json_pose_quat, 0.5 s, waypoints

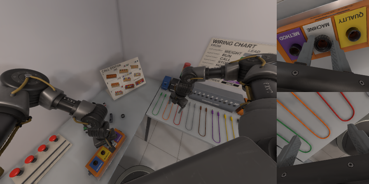R 451 -410 872, 0 0 -100, -97 -25 0, 89. L 355 93 828, 0 0 -100, -21 98 0, 31. Base. Camera 128 -24 1459, 67 -21 -71, -29 -96 0
{"right": {"position": [0.451, -0.410, 0.872], "rotation": [0.002, 0.792, -0.611, -0.001], "gripper": 0.089}, "left": {"position": [0.355, 0.093, 0.828], "rotation": [0.000, 0.104, -0.995, 0.001], "gripper": 0.031}, "base": [0.000, 0.000, 0.000]}

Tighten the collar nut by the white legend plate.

{"right": {"position": [0.452, -0.410, 0.871], "rotation": [0.000, 0.795, -0.607, 0.000]}, "left": {"position": [0.355, 0.094, 0.828], "rotation": [-0.002, 0.110, -0.994, -0.002], "gripper": 0.046}}
